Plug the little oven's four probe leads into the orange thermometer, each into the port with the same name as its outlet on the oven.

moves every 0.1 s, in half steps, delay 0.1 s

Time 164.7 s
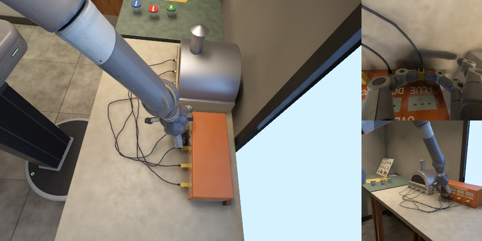C563 R517674326531595504505494600008t500482657i530594676m500514660r470595676e434533325

R511502501
R511502501
R511502501
R510502499
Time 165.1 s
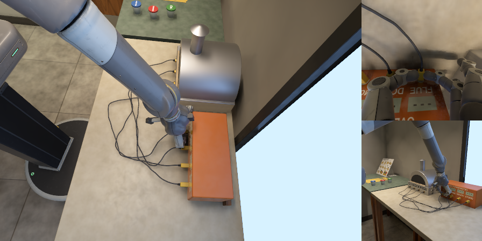C563 R518675326531595504505494600008t500482657i530594676m500514660r470595676e435533325

R510502499
R510502499
R511502498
R513502499
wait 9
R511500498
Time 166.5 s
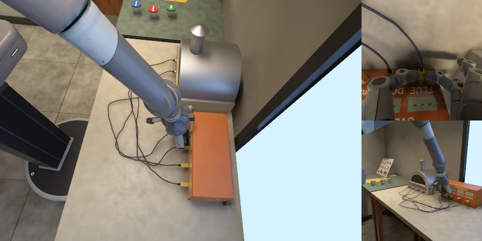C563 R519675326531595504505494600008t500482657i530594676m500514660r470595676e435534325

R513498499
hold
hold
R510502499
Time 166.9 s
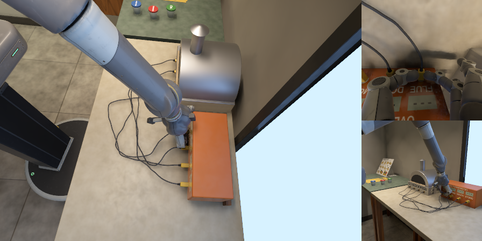C563 R519674326531595504505494600008t500482657i530594676m500514660r470595676e435534326

R510502499
R510500499
R510500499
R511500498
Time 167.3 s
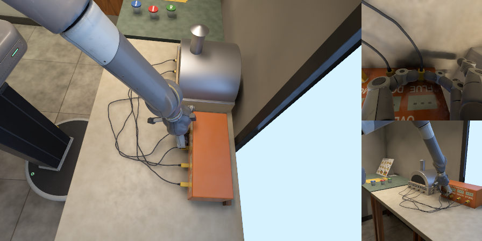C563 R520674326531595504505494600008t500482657i530594676m500514660r470595676e435534326

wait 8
R509500498
R506498497
R503498497
hold
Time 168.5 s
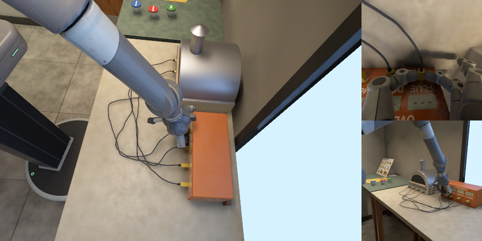C563 R520674326531595504505494600008t500482657i530594676m500514660r470595676e435534326

hold
R501500499t500510495i500500501m500482490r500499501
Rt500508496m500486493
R500498497t500506497m500488494
R499498499t500505498m500490496
R499500499t500504498m500491496
R496500498t500503498m500493497
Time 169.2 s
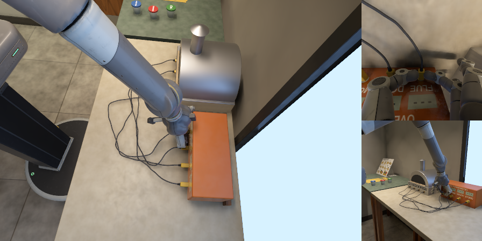C563 R519674326531595504504494600009t500482658i530594677m500514661r470594677e435533325

R494500500t500502499i500504498m500495498r500504498
Ri500508496r500508496
Ri500509495r500509495
Ri500507496m500494497r500507496
Rt500503498
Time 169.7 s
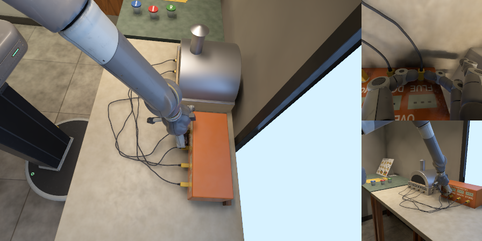C563 R519674326531595504504494600010t500481658i530601674m500515661r470601674e435533326

Ri500501500r500501500
hold
hold
R497494500i500500499m500495497r500501499
R497490500t500502499i500502498r500503498
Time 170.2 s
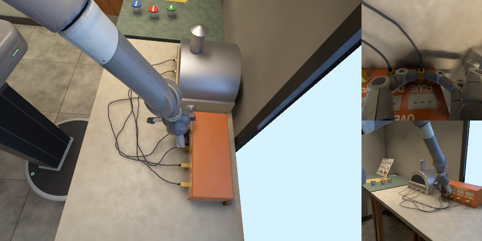C563 R519674326531595504504494600010t500481658i530604672m500515661r470604672e435533326

R497486500i500505497r500504497
R497482500i500506497m500496498r500505497
R499484499i500505497m500498499r500505497
R499482499i500504498r500505497
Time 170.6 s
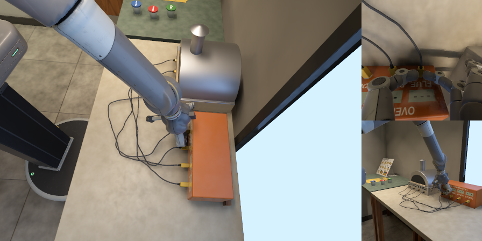C563 R519671326531595504505494600006t500482658i530609669m500512659r470608669e434531326

R497482497i500503498m500499500
R496484496t500501500i500503498r500503498
R493488493t500505500i500512490m500496501r500513490
R493488490
